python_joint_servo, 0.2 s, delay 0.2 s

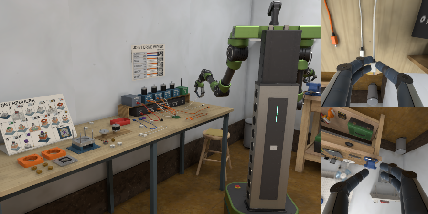R joints 23 3 138 -46 -80 -97, 494 -494 1091, 69 -41 -60, 34 91 -23, 24, tips 0 -21 145, 12 20 147, -12 20 146. L joints 16 29 84 -17 -75 -149, 670 420 909, 8 -3 -100, 68 74 3, 6, tips 0 11 145, 12 -12 146, -12 -13 147. Torso joints 599. Base. Camera -1996 681 1443, 97 4 -24, 4 -100 0
right.servo_j([0.399, 0.051, 2.401, -0.797, -1.398, -1.701])
right.gripper.move(0.024)
right.move_thumb(0.000, -0.021, 0.145)
right.move_index(0.012, 0.020, 0.147)
right.move_middle(-0.012, 0.020, 0.146)
left.servo_j([0.287, 0.502, 1.473, -0.305, -1.300, -2.594])
left.gripper.move(0.006)
left.move_thumb(0.000, 0.011, 0.145)
left.move_index(0.012, -0.012, 0.146)
left.move_middle(-0.012, -0.013, 0.147)
torso.move(0.599)
base.move(0.000, 0.000, 0.000)

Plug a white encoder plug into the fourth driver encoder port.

right.servo_j([0.399, 0.051, 2.400, -0.797, -1.398, -1.701])
right.gripper.move(0.025)
right.move_index(0.012, 0.021, 0.147)
right.move_middle(-0.012, 0.020, 0.147)
left.servo_j([0.264, 0.554, 1.693, -0.340, -1.490, -2.520])
left.gripper.move(0.000)
left.move_thumb(0.000, -0.002, 0.139)
left.move_index(0.012, -0.003, 0.142)
left.move_middle(-0.012, -0.001, 0.142)
